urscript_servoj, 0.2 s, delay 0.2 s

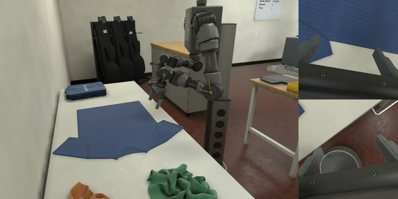R joints -13 16 -21 128 27 -92 -1, 360 -251 932, 34 0 -94, 0 -100 0, 110. L joints -13 17 -24 129 23 -92 31, 358 240 933, 34 0 -94, 40 -91 15, 110. Torso joints 929. Base. Camera 304 1492 1446, 6 -93 -36, -100 -6 -2
servoj([-0.2356, 0.2790, -0.3733, 2.2425, 0.4753, -1.6057, -0.0127]) # right
rq_move(0) # right
servoj([-0.2283, 0.3017, -0.4102, 2.2456, 0.4041, -1.6029, 0.5375]) # left
rq_move(0) # left
set_torso([0.929])
set_base([0.000, 0.000, 0.0000])

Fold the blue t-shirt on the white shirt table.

servoj([-0.2371, 0.2796, -0.3732, 2.2441, 0.4756, -1.6050, -0.0122]) # right
servoj([-0.2287, 0.3039, -0.4123, 2.2469, 0.4026, -1.6027, 0.5420]) # left
set_base([0.056, 0.006, 0.2279])
